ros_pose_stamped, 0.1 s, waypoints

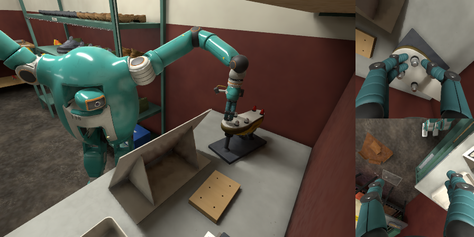R 365 -306 467, 0 0 -100, 0 100 0, 126, tips 0 -75 146, 12 74 147, -12 74 147. L 149 635 199, 0 0 -100, -95 32 0, 26, tips 0 22 145, 12 -21 147, -12 -21 146. Base. Camera 850 334 600, -86 8 -51, 7 100 4
right_pose: {position: {x: 0.3648, y: -0.3061, z: 0.4675}, orientation: {x: 0.000, y: 1.000, z: 0.000, w: 0.001}}
right_gripper: {position: 0.1261}
right_thumb: {thumb_x: 0.0000, thumb_y: -0.0749, thumb_z: 0.1456}
right_index: {index_x: 0.0115, index_y: 0.0736, index_z: 0.1467}
right_middle: {middle_x: -0.0115, middle_y: 0.0736, middle_z: 0.1467}
left_pose: {position: {x: 0.1490, y: 0.6346, z: 0.1985}, orientation: {x: 0.581, y: -0.814, z: -0.001, w: 0.001}}
left_gripper: {position: 0.0260}
left_thumb: {thumb_x: 0.0000, thumb_y: 0.0219, thumb_z: 0.1453}
left_index: {index_x: 0.0115, index_y: -0.0211, index_z: 0.1467}
left_middle: {middle_x: -0.0115, middle_y: -0.0213, middle_z: 0.1464}
base: {forward: 0.0000, left: 0.0000, turn_left: 0.000}

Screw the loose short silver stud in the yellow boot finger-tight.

right_pose: {position: {x: 0.3641, y: -0.3063, z: 0.4685}, orientation: {x: 0.000, y: 1.000, z: 0.000, w: 0.000}}
left_pose: {position: {x: 0.1494, y: 0.6348, z: 0.1983}, orientation: {x: 0.587, y: -0.810, z: -0.001, w: 0.001}}
left_gripper: {position: 0.0268}
left_thumb: {thumb_x: 0.0000, thumb_y: 0.0218, thumb_z: 0.1453}
left_index: {index_x: 0.0115, index_y: -0.0216, index_z: 0.1460}
left_middle: {middle_x: -0.0115, middle_y: -0.0215, middle_z: 0.1463}
base: {forward: -0.0001, left: 0.0003, turn_left: 0.000}
